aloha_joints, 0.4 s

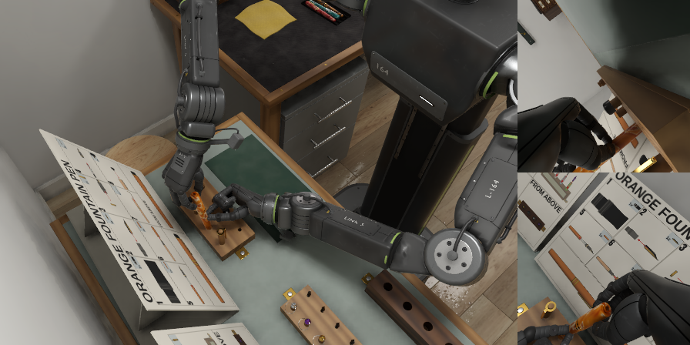R joints 108 35 -122 97 78 -42 59, 578 -114 141, -12 8 -99, 97 22 -10, 8, tips 9 29 104, 21 53 106, 5 46 103, -9 35 47, -18 35 43. L joints 57 22 -95 90 -53 -24 30, 555 -102 69, 96 -25 -14, 26 97 0, 0, tips 13 -34 103, 14 -46 105, 6 -37 55, -9 -35 49, -18 -34 44. Torso joints 744. Base. Camera 791 344 917, -37 -45 -81, -78 63 0
[0.988, 0.376, -1.653, 1.577, -0.917, -0.418, 0.517, 0.00, 0.013, -0.034, 0.103, 0.014, -0.046, 0.105, 0.006, -0.037, 0.055, -0.009, -0.035, 0.049, -0.018, -0.034, 0.044, 1.884, 0.613, -2.138, 1.688, 1.358, -0.738, 1.038, 0.10, 0.009, 0.029, 0.104, 0.021, 0.053, 0.106, 0.005, 0.046, 0.103, -0.009, 0.035, 0.047, -0.018, 0.035, 0.043, 0.744, 0.000, 0.000, 0.000]

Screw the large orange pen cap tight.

[0.987, 0.371, -1.646, 1.561, -0.926, -0.410, 0.525, 0.00, 0.013, -0.038, 0.102, 0.015, -0.039, 0.103, 0.006, -0.038, 0.056, -0.009, -0.035, 0.049, -0.018, -0.034, 0.044, 1.669, 0.703, -1.877, 1.501, 1.908, -0.722, -0.162, 0.12, 0.013, 0.031, 0.103, 0.019, 0.051, 0.105, 0.005, 0.050, 0.105, -0.009, 0.033, 0.055, -0.018, 0.033, 0.050, 0.744, 0.000, 0.000, 0.000]
